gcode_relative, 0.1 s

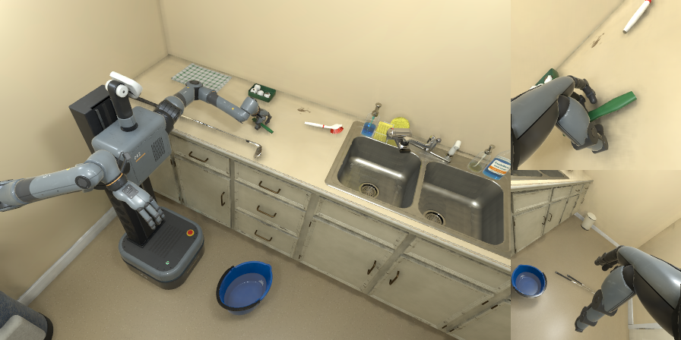R 365 -277 1168, 2 3 -100, 100 -4 2, 96, tips 17 -13 122, 29 106 123, 6 107 125, -18 107 121. L 387 590 917, 0 0 -100, -15 -99 0, 24, tips 17 -19 108, 26 -74 109, 6 -44 75, -13 -40 67. Camera 937 -665 2076, -28 61 -75, 89 46 5

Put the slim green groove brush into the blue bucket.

T2 G91 G1 X0.0 Y0.0 Z0.0 A0.0 B0.0 C0.0 S16.9
T2 M100 (thumb) 0.0 -2.4 0.0
T2 M100 (index) 0.0 2.0 0.0
